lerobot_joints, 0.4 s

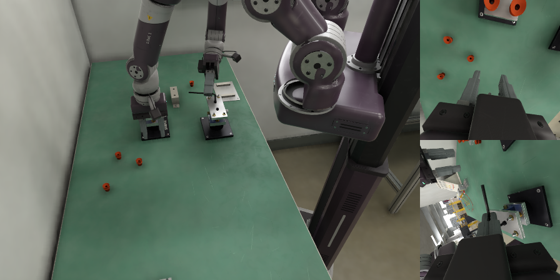R joints 3 63 12 101 -107 -61 94, 378 -20 957, -18 85 -50, 10 -49 -87, 4. L joints 4 45 18 95 0 22 -64, 465 219 947, 0 0 -100, -86 -51 0, 40. Torso joints 833. Base. Camera 74 807 1554, 25 -69 -68, -94 -34 -1
{"right_j1.pos": 3.4, "right_j2.pos": 62.9, "right_j3.pos": 11.8, "right_j4.pos": 101.5, "right_j5.pos": -107.2, "right_j6.pos": -61.2, "right_j7.pos": 94.1, "right_grip.pos": 5, "left_j1.pos": 4.3, "left_j2.pos": 44.9, "left_j3.pos": 18.3, "left_j4.pos": 94.9, "left_j5.pos": 0.1, "left_j6.pos": 21.6, "left_j7.pos": -63.9, "left_grip.pos": 42, "t1.pos": 833.4, "forward.pos": 0.0, "left.pos": 0.0, "turn_left.pos": 0.0}

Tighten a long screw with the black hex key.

{"right_j1.pos": 4.5, "right_j2.pos": 61.0, "right_j3.pos": 14.1, "right_j4.pos": 104.7, "right_j5.pos": -100.2, "right_j6.pos": -59.8, "right_j7.pos": 90.3, "right_grip.pos": 0, "left_j1.pos": 4.2, "left_j2.pos": 44.9, "left_j3.pos": 18.2, "left_j4.pos": 94.8, "left_j5.pos": 0.0, "left_j6.pos": 21.7, "left_j7.pos": -63.9, "left_grip.pos": 42, "t1.pos": 833.3, "forward.pos": 0.1, "left.pos": -0.1, "turn_left.pos": 0.0}
